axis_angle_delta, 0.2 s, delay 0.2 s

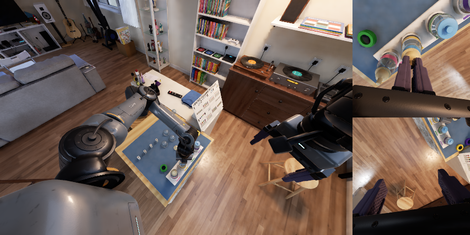R 461 47 1424, 0 0 -100, 0 100 0, 94. L 329 254 941, 0 0 -100, 92 -40 0, 10. Base. Camera 191 66 1737, 25 53 -81, 91 -42 0

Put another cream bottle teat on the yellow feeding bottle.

left position: 0.0 -0.2 -0.9; gripper: 0.6
base: 0.0 0.0 0.0
